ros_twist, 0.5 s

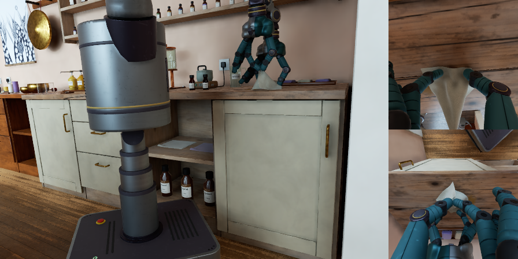R 660 55 1023, 14 13 -98, -70 71 0, 0, tips 0 -16 233, 37 124 232, 0 10 234, -37 139 227. L 778 154 929, 1 0 -100, 63 -78 1, 59, tips 0 45 232, 37 -165 206, 0 -42 234, -37 -164 207. Camera -14 -1203 992, 24 95 -20, 97 -25 -5

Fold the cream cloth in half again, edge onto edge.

right_twist: {linear: {x: 0.000, y: 0.000, z: 0.000}, angular: {x: 0.00, y: 0.00, z: 0.00}}
right_gripper: {position: 0.001}
right_thumb: {thumb_x: 0.000, thumb_y: 0.000, thumb_z: 0.000}
right_index: {index_x: 0.000, index_y: 0.000, index_z: 0.000}
right_middle: {middle_x: 0.000, middle_y: 0.000, middle_z: 0.000}
right_ring: {ring_x: 0.000, ring_y: 0.000, ring_z: 0.000}
left_twist: {linear: {x: 0.000, y: 0.000, z: 0.000}, angular: {x: 0.00, y: 0.00, z: 0.00}}
left_gripper: {position: 0.061}
left_thumb: {thumb_x: 0.000, thumb_y: 0.000, thumb_z: 0.000}
left_index: {index_x: 0.000, index_y: 0.000, index_z: 0.000}
left_middle: {middle_x: 0.000, middle_y: 0.000, middle_z: 0.002}
left_ring: {ring_x: 0.000, ring_y: 0.000, ring_z: 0.000}
